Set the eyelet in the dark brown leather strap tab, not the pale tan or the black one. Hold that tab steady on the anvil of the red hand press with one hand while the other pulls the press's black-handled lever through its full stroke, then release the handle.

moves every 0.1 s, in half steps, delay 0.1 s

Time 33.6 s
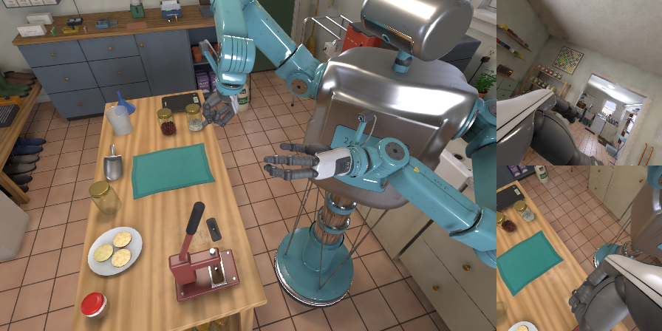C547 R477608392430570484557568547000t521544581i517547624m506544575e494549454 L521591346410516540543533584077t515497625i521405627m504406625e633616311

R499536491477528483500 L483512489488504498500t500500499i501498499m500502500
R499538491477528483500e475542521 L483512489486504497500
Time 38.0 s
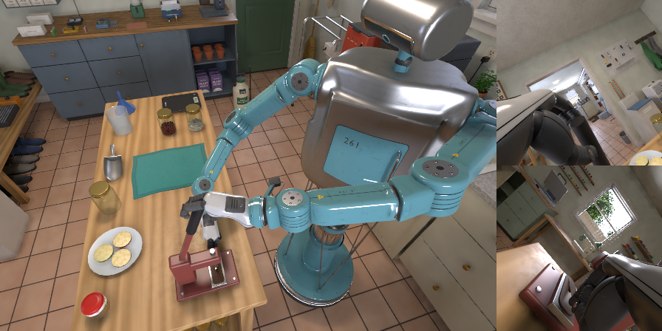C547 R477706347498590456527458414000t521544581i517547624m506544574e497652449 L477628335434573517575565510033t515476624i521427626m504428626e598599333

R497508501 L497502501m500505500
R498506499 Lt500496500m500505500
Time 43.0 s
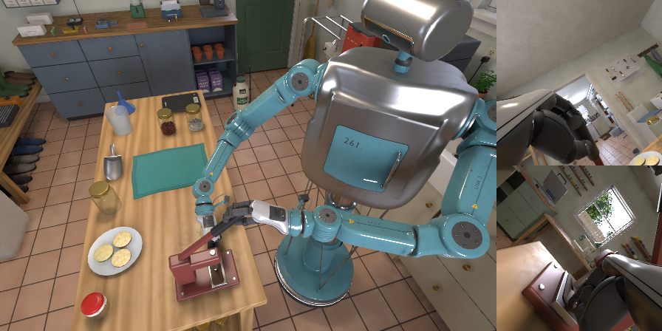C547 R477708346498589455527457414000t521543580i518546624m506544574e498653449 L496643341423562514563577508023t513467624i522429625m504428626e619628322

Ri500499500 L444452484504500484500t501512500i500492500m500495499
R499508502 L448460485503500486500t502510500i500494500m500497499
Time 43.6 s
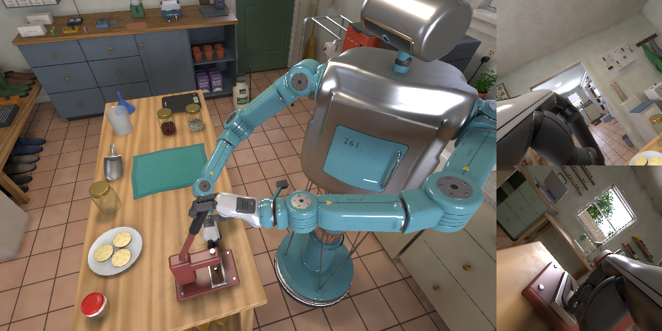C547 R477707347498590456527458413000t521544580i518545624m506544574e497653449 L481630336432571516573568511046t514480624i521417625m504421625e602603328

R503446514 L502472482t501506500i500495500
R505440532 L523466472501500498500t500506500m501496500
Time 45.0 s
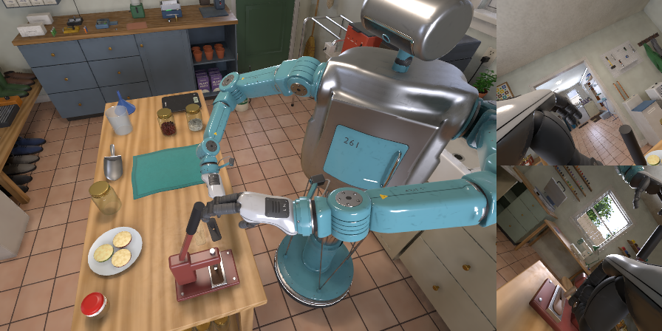C547 R481685371498590456527458413000t521544580i518547624m506544574e493630478 L496609320434573517575565511071t515496624i521410625m504410625e616582319

hold
hold
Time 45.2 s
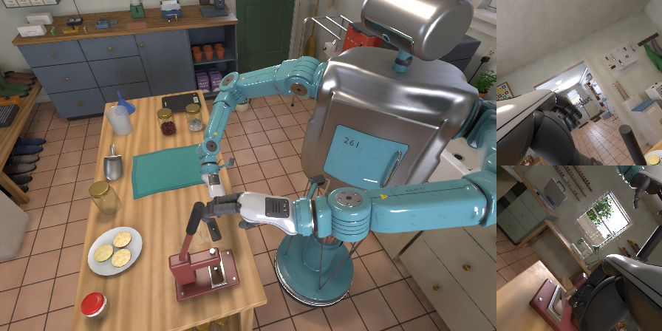C547 R481685371498590456527458413000t521544580i518547624m506544574e493630478 L496609320434573517575565511071t515496624i521410625m504410625e616582319

hold
hold
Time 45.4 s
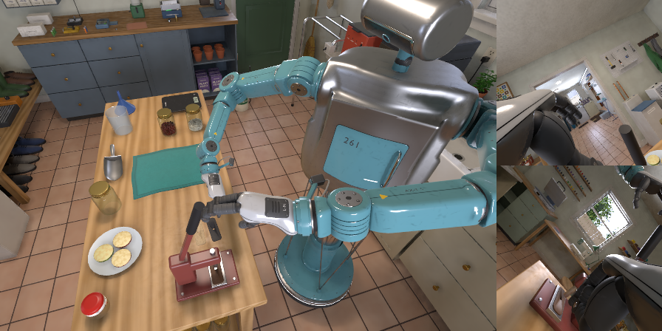C547 R481685371498590456527458413000t521544580i518547624m506544574e493630478 L496609320434573517575565511071t515496624i521410625m504410625e616582319

hold
hold
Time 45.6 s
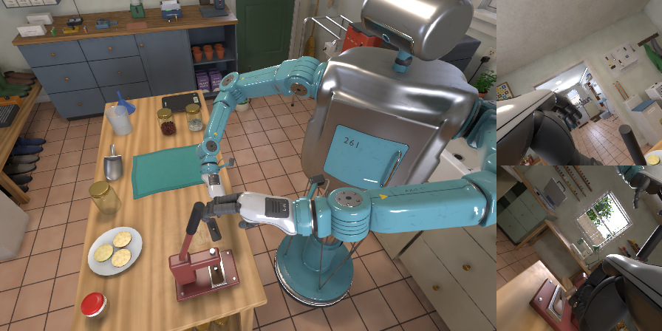C547 R481685371498590456527458413000t521544580i518547624m506544574e493630478 L496609320434573517575565511071t515496624i521410625m504410625e616582319

done
